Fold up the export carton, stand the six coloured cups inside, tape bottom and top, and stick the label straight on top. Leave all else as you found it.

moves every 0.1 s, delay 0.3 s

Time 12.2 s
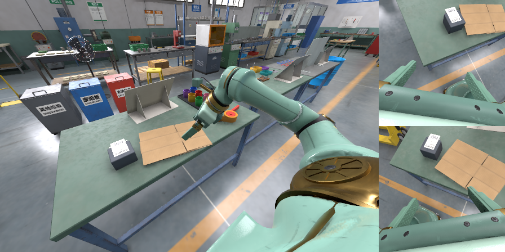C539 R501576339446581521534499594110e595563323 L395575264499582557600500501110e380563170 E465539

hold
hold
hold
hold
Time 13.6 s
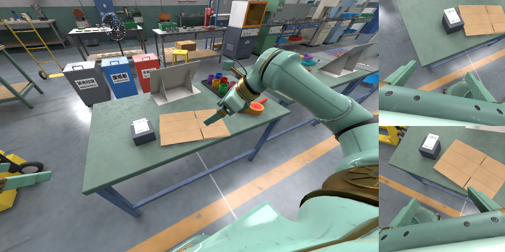C545 R521573338450581530550499586110e610561305 L403573283509582557599500483110e370561193 E475545

B513450512
B515444513
B516440514
B516438514
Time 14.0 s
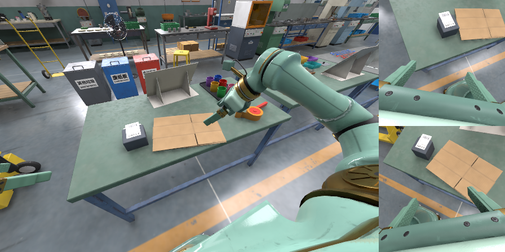C545 R521573338450581530550499586110e609560304 L403573283509582557599500483110e369561192 E475545

B517435515
B517434515
B517432515
B517433515
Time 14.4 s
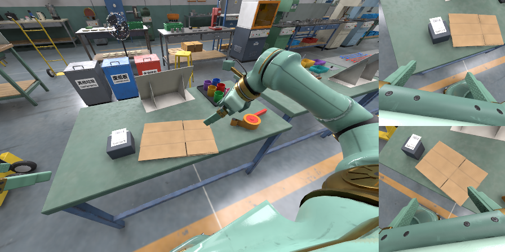C545 R521574338450581530550499586110e608560303 L403573283509582556599500483110e368561192 E475545

B517434515
B517438515
B516440514
B514445513
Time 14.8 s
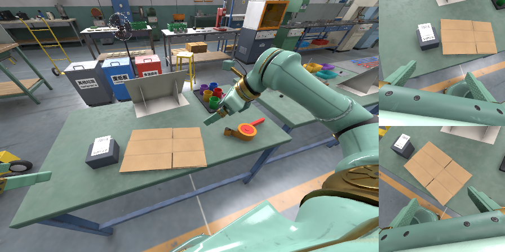C545 R521574338450581530550499586110e608560303 L403573283509582556599500483110e368561191 E475545

B513449512
B512456510
B510462508
B508468507
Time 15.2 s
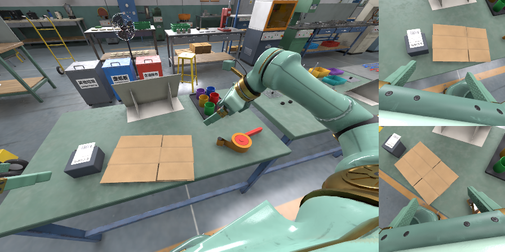C545 R521574338450581530550499586110e610560306 L403573283509582556599500483110e371561193 E475545

B506476506
B504483504
B502491502
hold
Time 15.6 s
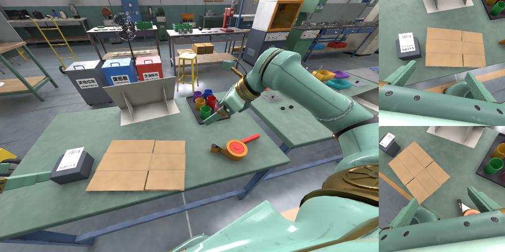C545 R521574338450581530550499586110e609560304 L403573283509582556599501483110e369561192 E475545

hold
hold
hold
hold
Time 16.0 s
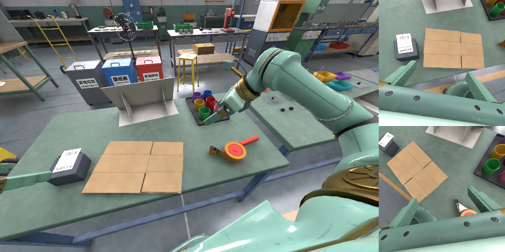C545 R521573338450581530550499586110e610560306 L403573283509582557599500483110e371561193 E475545

hold
hold
E509503
E532510
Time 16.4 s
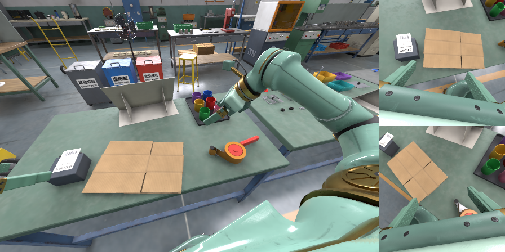C545 R521574338450581530550499586110e610560306 L403573283509582556599500483110e371561193 E475545

E560519
E578525
E574524
E550516
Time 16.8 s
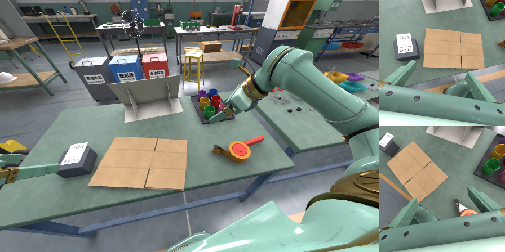C546 R529573336453581534557499582110e616560298 L407573290513582556597500476110e369561203 E479546

hold
hold
hold
hold
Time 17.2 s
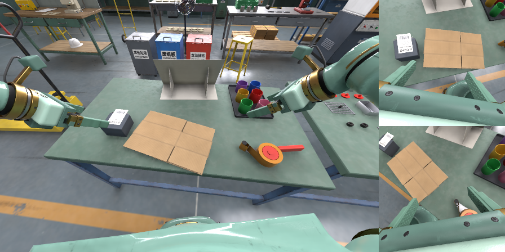C552 R559571324464581546578499562110e631558262 L429571316529582549586500449110e367559244 E496552

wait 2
R487519505498504499460 L505518510499498500460
R473538511497508499460 L510537521499495501460
R467544515497509498460 L512545527499494501460
R468543514496509498460e467536526 L512543526499494500460e523536516
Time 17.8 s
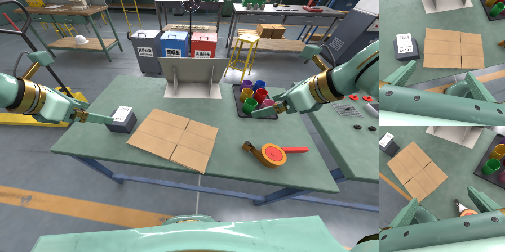C552 R560571324465581546579499562110e631558261 L430571316530582549585500448110e367559245 E497552

R469542512496509499467e465535522 L512542523499494500461e525535513
R469542512497509498500e464532518 L511543522499494501500e525532510
R470541513497509498500e464529514 L510542522499494501500
R470542513497510498500 L511542521500494501500
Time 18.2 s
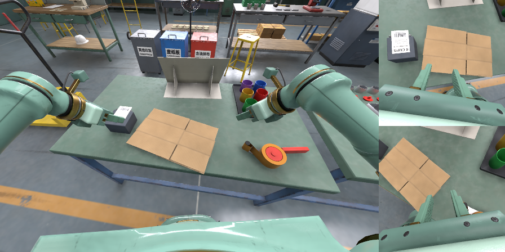C552 R547589329473585545586500551029e619572272 L435588327525583549589500455031e375573252 E497552

R469542512497510498500 L511541521500494501500
R467543512496509499500 L512541522499494501500
R468542513496509499500 L512540523499494501500
R468544513497509498500 L513541524499494501500
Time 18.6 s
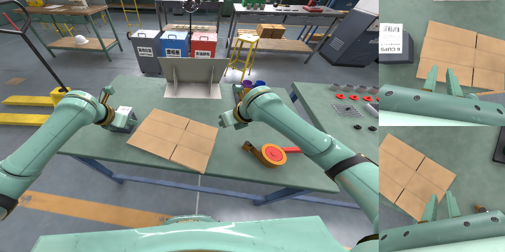C552 R534608335482588544592500538020e603585279 L439607337520585549593500463020e386585256 E497552

R468543512497509498500 L513541524499494501500
R470539510497509499500 L512539521500495500500
R482522506 L507523512501497500500
R494507501 L503507503
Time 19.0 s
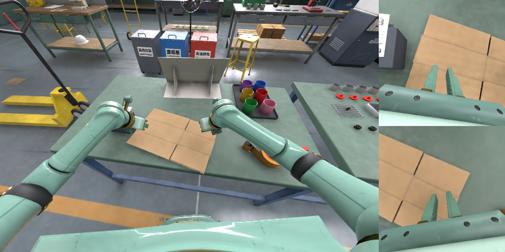C552 R519627341490591540597499525020e585593283 L445626347515586549596500471020e398593261 E497552

R500500499501500500500
L500499500500500500500
hold
L500500500
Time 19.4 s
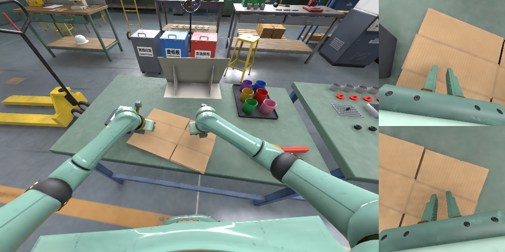C552 R511638344494592538598499517020e574596284 L448637353512586549597500476020e405597264 E497552

R500501500 L500502499
R499512499 L499513498
R499523499499501500500 L498524497
R500522499 L499522497
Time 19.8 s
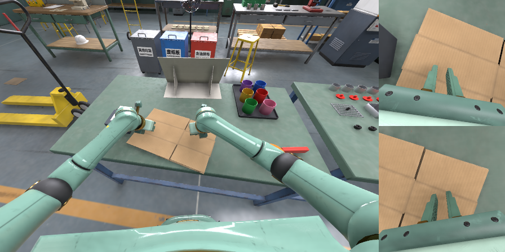C552 R511638344495592538598499517020e574596284 L448637353512586549597500476020e405597264 E497552

R500513499 L501513497
R506505500500498501500 L506505494498498500500
R512503500500496500500 L511505489496496501500
R517502501500495500500 L516505486495496501500
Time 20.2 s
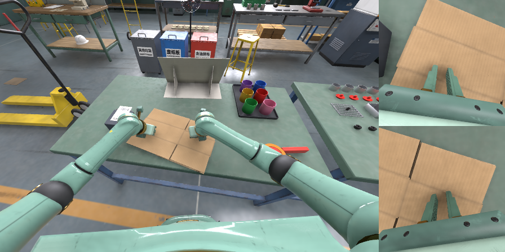C552 R511645344495593538599498516020e573597282 L447645353512586549597500476020e406598262 E497552

R520502501500495500500 L519505484494495501500
R521502501501495499500 L519505484494495501500
R520503501501494499500 L519505484494495500500
R519503501500494500500 L519505483494495500500
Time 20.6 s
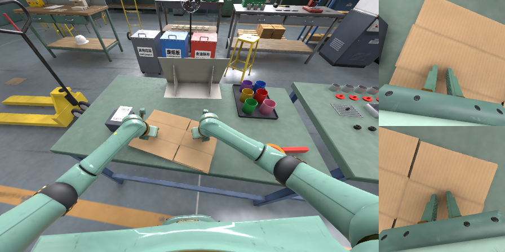C552 R516646345492592538597500522020e580597281 L452645349508588546598501481020e411601262 E497552

R519502500500495500500 L520505483495495501500
R518502500500495499500 L519505485495496501500
R515500500500496499500 L516502488495496500500
R509486501 L511488492
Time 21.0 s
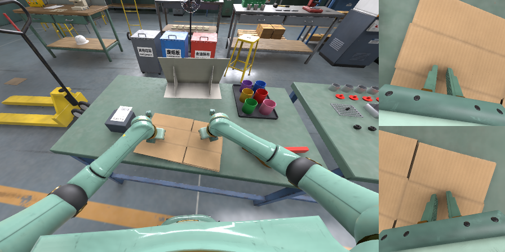C552 R524646345488592538595500531020e588595279 L460645342504591540599501490020e417604261 E497552

R505473500499500500535 L504474497497500499535
R514481493492507504500 L492479503494502497500
R525498486484514508500 L483493509490503495500
R530504483481518510500 L480499512487504494500
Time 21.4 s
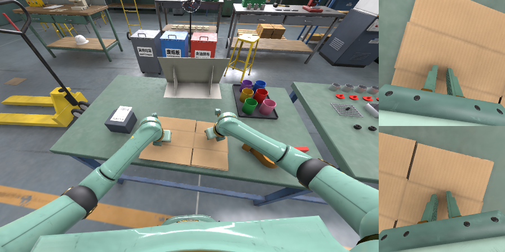C552 R529644345487592538594499535020e592593278 L465643338502593536600500494020e421605261 E497552

R529502482480519510500 L481500512487504493500
R526496482480519510500 L481499511488504493500
R522493485483518509500 L480499511488504494500
R514495491489512506500 L479500511488504494500
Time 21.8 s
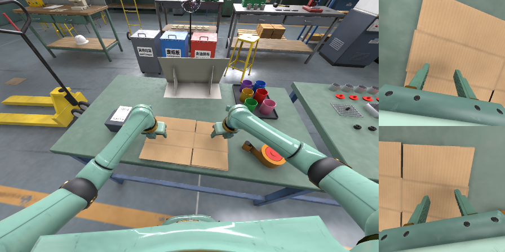C552 R540640339482596520598516512055e601589276 L459638342511597520599491490055e419600269 E497552

R505498497 L481500510489503494500
L488499506493502496500
hold
hold
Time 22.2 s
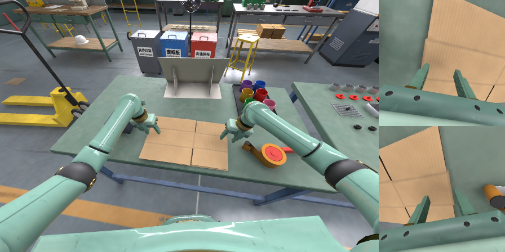C552 R547638335474596505596527488055e606586275 L451638346520598503597480487055e418594276 E497552

hold
R497514500 L496514499500499500500
R495526499500499500500 L493526498
R496524499 L495523499
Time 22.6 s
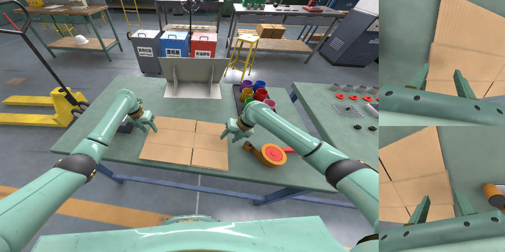C552 R547638334474596504596527487055e606586275 L448638348524597497596476486055e419591279 E497552

R498515499 L499514499501499501500
R496506500 L505507499
R491504501 L510503498500500500500
R487503501 L513503498
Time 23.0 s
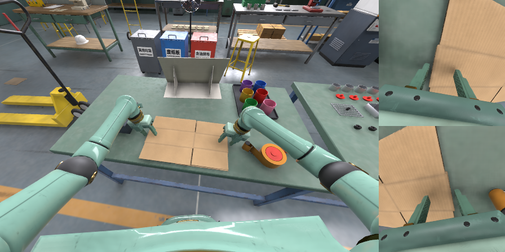C552 R546646334474596504596527488055e603590274 L446646347524597496596475487055e420592278 E497552

R485500502501500502500 L513500499501500499500
R491488502508500501500 L510489501507500497500
R492474502515499501500 L509476502514501495500
R493468501519499501500 L509470500518501495500
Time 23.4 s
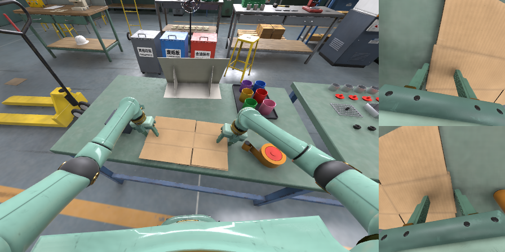C552 R543647335476597504596524488058e600590276 L448647347522598498597478488057e421593278 E497552

R493469502519500501500 L509470500519501494500
R493474502519500500506 L509474501519501494507
R492477502519499500500 L509476502519502494500
R493478501519499501500 L508478502518502494500
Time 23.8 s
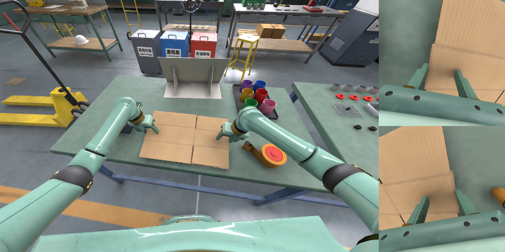C552 R543639336479595522597523492059e605589272 L449639348523596515596479483058e415597271 E497552

R494478501518499501500 L509479502518502495500
R494480502518499500500 L509480502518502495500
R494481502519499500500 L510481502519502495500e501511477
R494482501520498500500 L510482502519502495500e503511476
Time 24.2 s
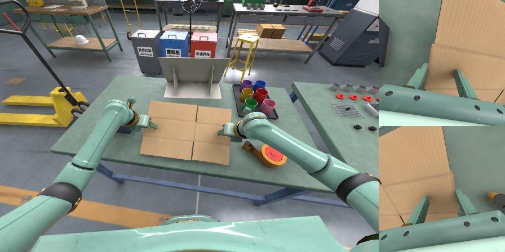C552 R543628337483584551598520498059e610589265 L449628349528585544595481476059e409602259 E497552

R494483500519498500500 L510483502519503495500e502509478
R494485501519498500500 L509484502519503495500
R493486502519498500500 L509486502519503495500
R493487501519498500500 L509487502519503495500
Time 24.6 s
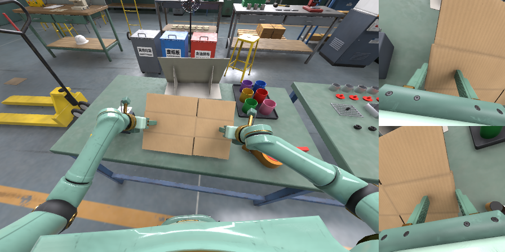C552 R544621338486570570599517503058e611591260 L450621351530571563595485472059e409605252 E497552

R494489501519498499500 L510488501519503495500
R494492502519498499500e499505489 L509491501519503495500
R494495502519498500500 L509494502519503496500
R494498502518497499500 L509497502519503496500
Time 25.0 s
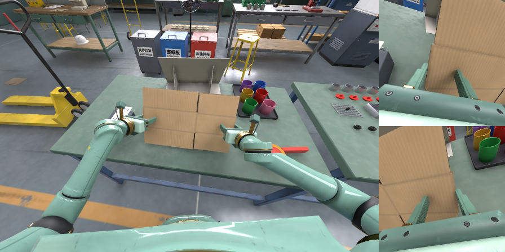C552 R544615339489545589599511506059e611595251 L450615353534547582594491467059e410608240 E497552

R493500501518497499500 L509499501519503496500
R493502501519497499500 L509500502519503496500
R493504501518497499500 L509502501517503497500
R493504500510497500500 L509501499511503498500
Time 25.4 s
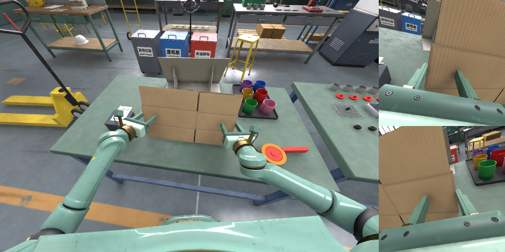C552 R544614341491522597600506508059e610597247 L451613354535524590593496464059e410610236 E497552

hold
hold
hold
R494503501498492500500 L509501498500505499500
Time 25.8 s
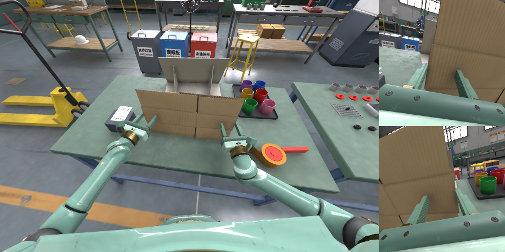C552 R544614342492497600600500508059e606601243 L451614355536501593593502464060e409609236 E497552

R495502502497488500500e518484511 L508502496499507499500
R495501501494486500500 L509501496496509501500
R494501499491485498500 L510500496493511503500
R492501498490484497500 L511500495491512504500
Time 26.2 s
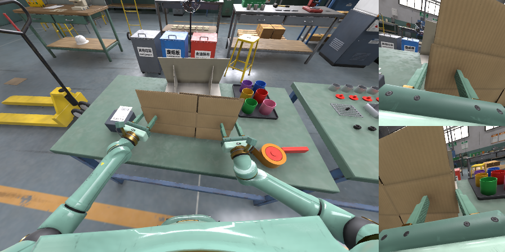C552 R544614342489498599599500511059e607600243 L451614355537500593593501463060e407608236 E497552

R490501497490483498500 L513500494490512505500
R487501497489482497500 L515500494490513506500
R485501497488481495500 L516501494489514507500
R485500498488481495500 L513504495489513508500
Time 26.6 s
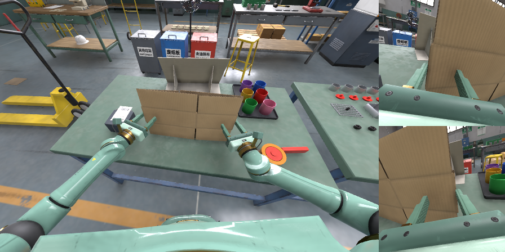C552 R545615342472509596596499528060e617590247 L451614354546509588589500454060e396601240 E497552

R485501497488481495500 L513506495490513509500
R485503496488480495500 L515507494490512509500
R483503496488480494500 L515508494490511509500
R482503497489481494500 L516509495490511509500
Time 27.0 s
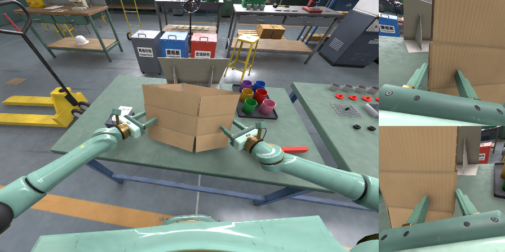C552 R543614341452528583586498551059e626574257 L453613353559528576579500439060e381581254 E497552

R487501500491484493500 L513503500492509508500
R491499498492485492514 L510498498493508508500
R492498498493485492500 L509498497493508508500
R492499500495485493500 L510499498494508507500
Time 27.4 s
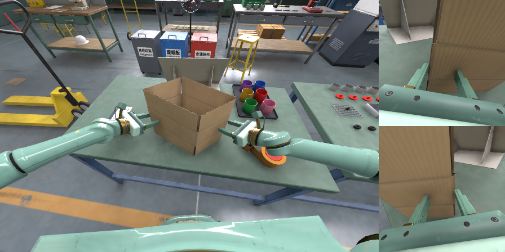C552 R538615339437545563571499571055e627559268 L458615350565545561568500427058e379567264 E497552

R491500502497485496485 L511500498497508504500
R489499504499482499500 L513499495499507501500
R489499508500476500500 L514498491500502500500
R489499513500472500500e460479536 L515499488500497500500
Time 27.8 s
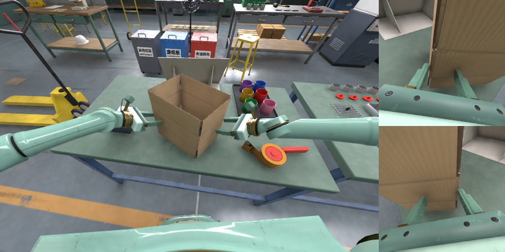C552 R534615339430556544553499585065e621541283 L462615349566557549559500419056e381564270 E497552

R488498514500470499500e462496530 L516500488500495500500
R487500511500469499500e462509527 L517500488500495500500
R486500511500469500500e461521524 L517499491501494500500
R486501512500470500500e457530522 L517500493500493499500
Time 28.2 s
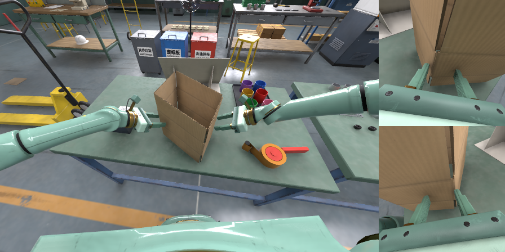C552 R530614344419556516519499598055e605532297 L468615346566558548559500419056e382565270 E497552

R488501512500473499500e453533519 L515499494500492499500
R492501510500479500500e455531513 L510499493500490500500
R498500508e473522507 L503500490500488500500
R503500508499500500500e490513501 L498500487500488500500
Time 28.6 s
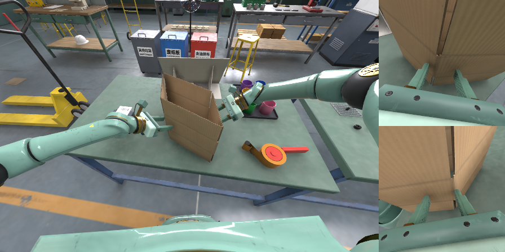C552 R525614349420557482478499597055e592540305 L475614342562558554565500424055e384571269 E497552

R510501511500506500500e503509498 L494500484500487500500
R512502513500509500500 L491501483500485500500
R513500515500510500500 L490501483500483500500
R512500515500511500500 L490501483500482500500
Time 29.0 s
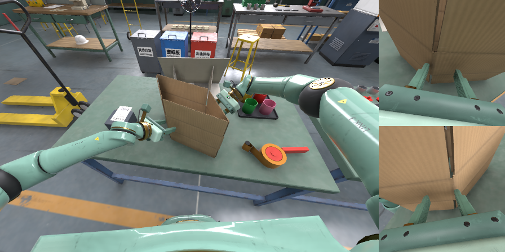C552 R525614354424557469462500592055e580550308 L476614337550558565579500439055e387582263 E497552

R511499515500513500500 L490500484500483500500
R510499512501515500500 L490500486500486500500
R509499508501514500500 L490501491500489501500
R507499504500510500500 L493501495500493501500
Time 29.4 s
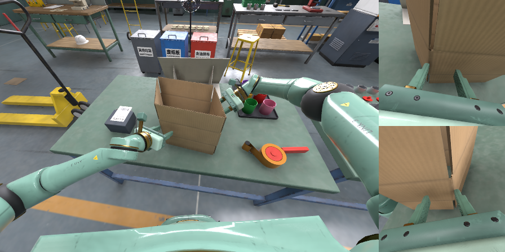C552 R530615360420557479475500597055e582551307 L472614331534557574591500458055e390589257 E497552

R503499502500505501500 L496501498
hold
L500500499
hold
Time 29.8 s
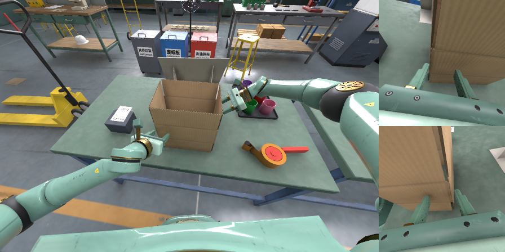C552 R534614364418557495494500600055e591549305 L468614327521557579597500474055e392594252 E497552

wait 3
L501500499
hold
hold
R510491499 L498487495499500499540e496495504
R519482497500501499486 L497475492497501499540
